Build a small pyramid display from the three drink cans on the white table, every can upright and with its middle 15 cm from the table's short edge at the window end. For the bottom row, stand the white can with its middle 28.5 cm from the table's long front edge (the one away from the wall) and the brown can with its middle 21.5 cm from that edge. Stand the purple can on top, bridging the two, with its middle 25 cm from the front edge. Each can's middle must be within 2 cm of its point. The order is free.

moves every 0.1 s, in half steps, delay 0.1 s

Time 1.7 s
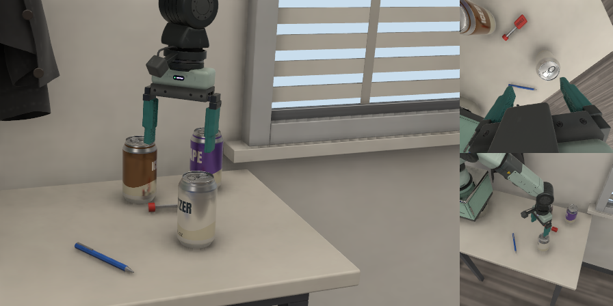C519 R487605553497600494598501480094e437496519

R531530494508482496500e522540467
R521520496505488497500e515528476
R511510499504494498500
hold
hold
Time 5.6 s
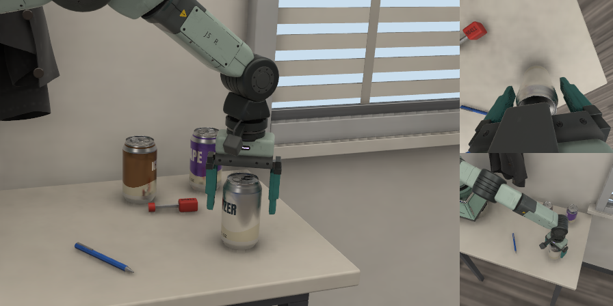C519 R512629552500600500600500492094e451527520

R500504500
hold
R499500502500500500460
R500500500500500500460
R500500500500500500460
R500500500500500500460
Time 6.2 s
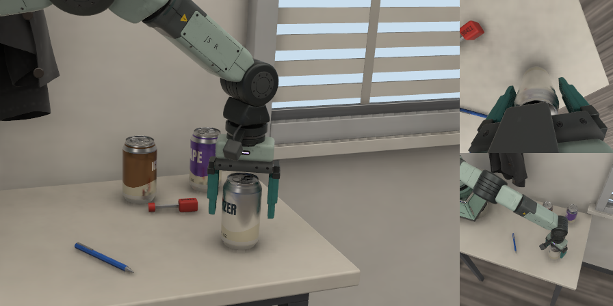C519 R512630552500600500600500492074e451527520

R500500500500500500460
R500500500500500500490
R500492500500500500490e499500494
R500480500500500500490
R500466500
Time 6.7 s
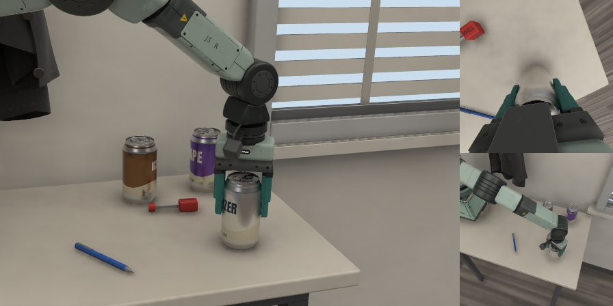C519 R512629552500600500600500492066e451527519

R500454500
R500452500
R500462500
R502478501
hold
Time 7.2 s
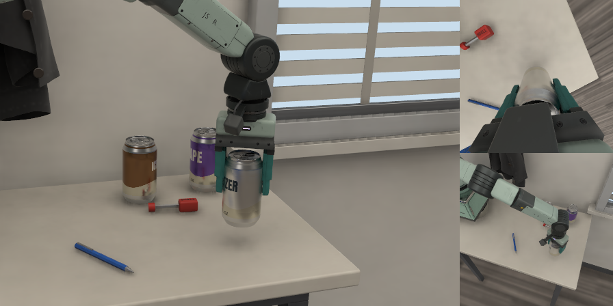C519 R512619552500600501600500492066e449520518

R500496500
hold
hold
R496496515
R491494534
R485494560
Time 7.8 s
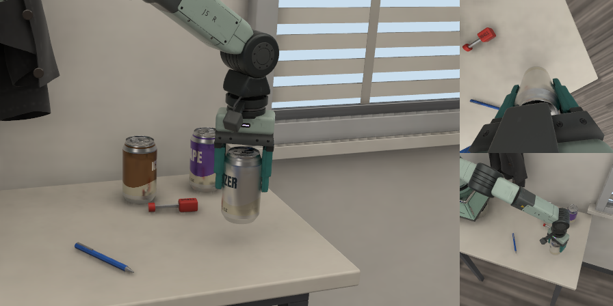C519 R511619556500600500600500492066e449520520

R479496579
R475502593
R475512588e504512552
R477526582e506524549
R483536561
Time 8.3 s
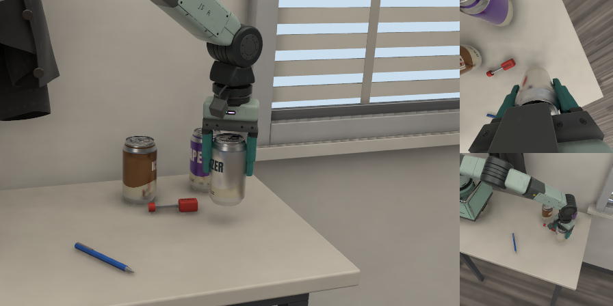C519 R504623580500600500600500492066e450522534

R489540542500500500500
R493534525
R497522510
R499514504
hold
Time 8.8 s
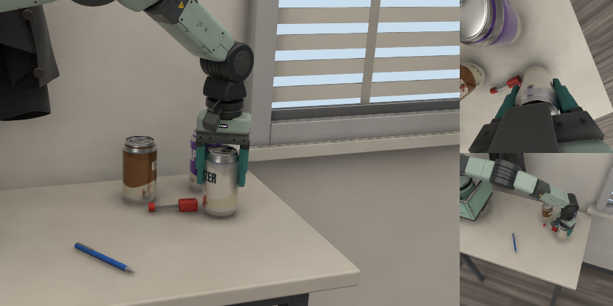C519 R503630585500600500600500492066e451527540

hold
hold
R500500500500500500527
hold
hold
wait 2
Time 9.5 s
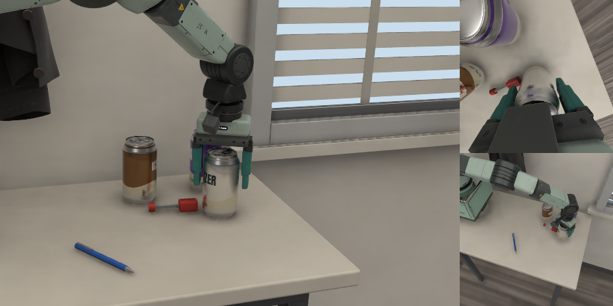C519 R503630585500600500600500492092e451528540

hold
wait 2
R500484500
R500464500
R501440498
R498426499
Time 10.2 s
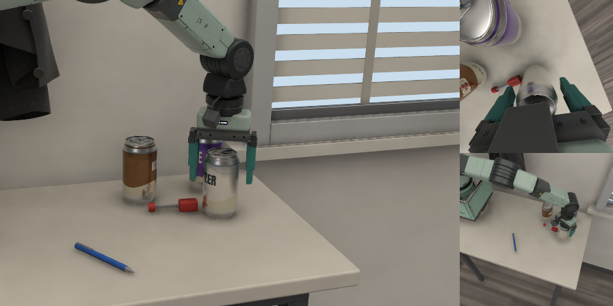C519 R503625585500600500600500492093e450522539

R494432501
R488444505
R474460510
R459470513
R439478517e481458495
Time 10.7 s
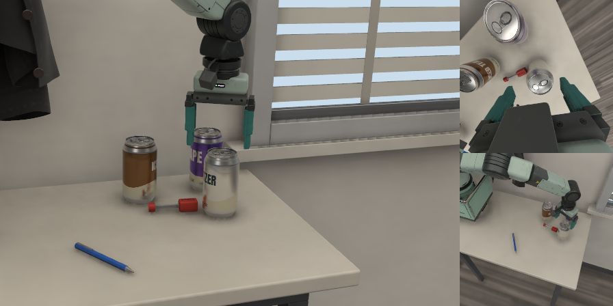C519 R497609587500600500600500492093e445510538

R423488522
R413496527
R406498529
R409502529
R424508523
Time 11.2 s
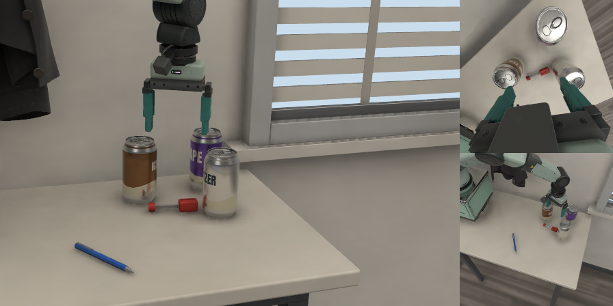C519 R476607593501600500600499492093e438498541

R442512517
R467514509
R482512506
R493508502
R499504502
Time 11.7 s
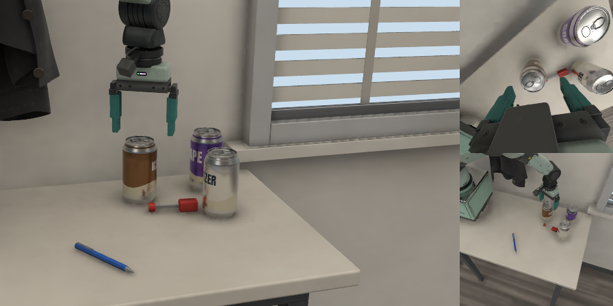C519 R465610597500600500600500492093e436496544

hold
hold
hold
R496512502
R492530504
R492552504
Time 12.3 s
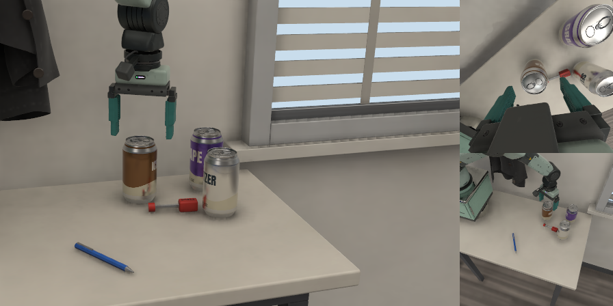C519 R464614597500600500600500492093e437498546

R494566501
R497566500
R500552500e518536512
R500538500
R500522500
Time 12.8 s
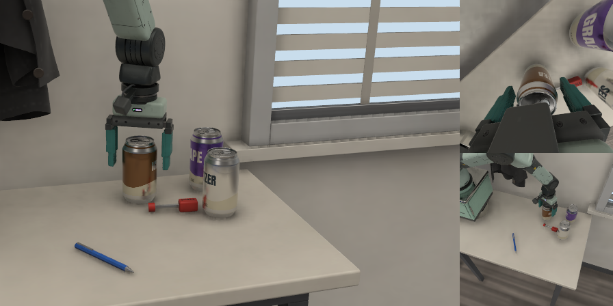C519 R463629597500600500600500492093e442507550

R500510500
R500504500
hold
R500500500500500500460
R501500498500500500460
R501500498500500500460
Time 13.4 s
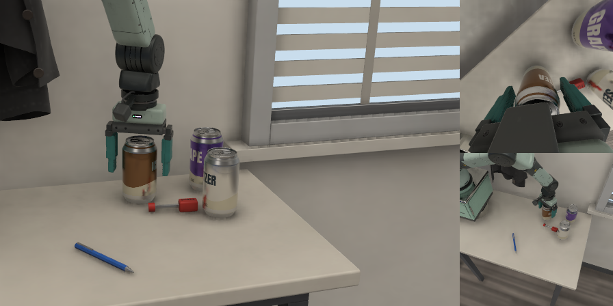C519 R463630597500600500600500492083e442508551

R500500500500500500460
R500500500500500500460
R500500500500500500490
R500498500500500500490
R500488500500500500490
R500474500
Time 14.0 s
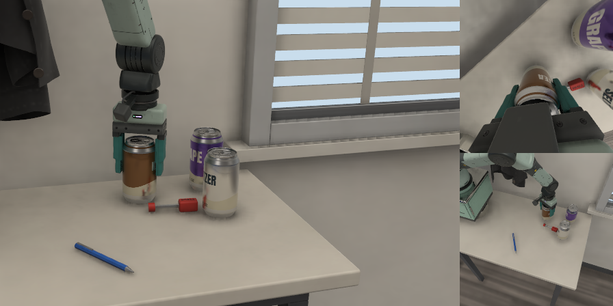C519 R463629597500600500600500492067e442508550

R500458500
R499448502
R499458502
R502470501
hold
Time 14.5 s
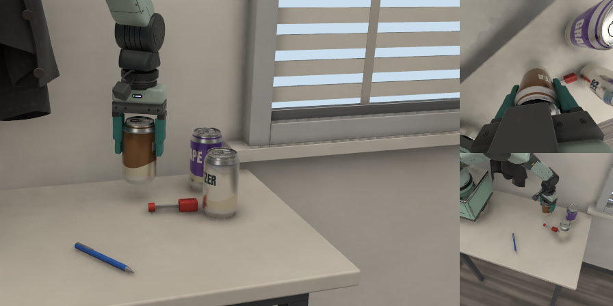C519 R464619598500600500600500492067e439501547

hold
R500498500
hold
R503498497
R510498485
R523496469
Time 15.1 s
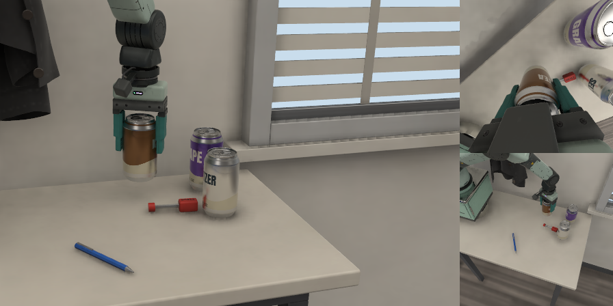C519 R464619596500600500600500492067e439501546

R540494448
R554492428
R560492420
R567492418
R571494423e514522439
